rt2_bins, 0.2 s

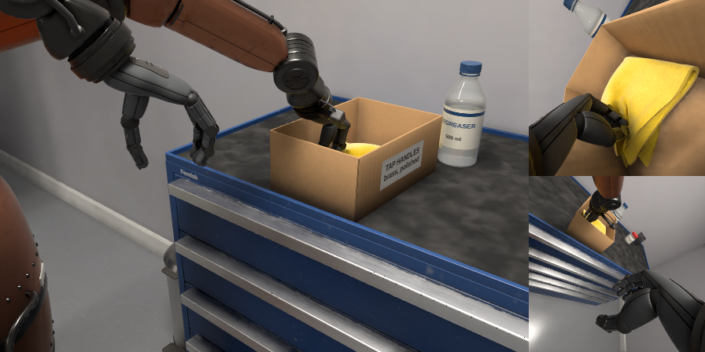R 428 -102 1082, 0 0 -100, 97 26 0, 45, tips 13 10 104, 17 68 105, 4 68 105, -10 69 102. L 667 216 927, -7 3 -100, -74 -67 3, 0, tips 13 -32 103, 18 -43 105, 4 -44 105, -10 -39 102. Camera 502 -615 1293, 5 90 -43, 100 -6 -2

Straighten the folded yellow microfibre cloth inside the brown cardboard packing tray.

0 128 128 128 128 128 128 112 128 128 128 128 128 128 128 128 128 128 128 128 129 129 143 128 128 128 255 128 128 128 128 128 128 128 128 128 128 128 128
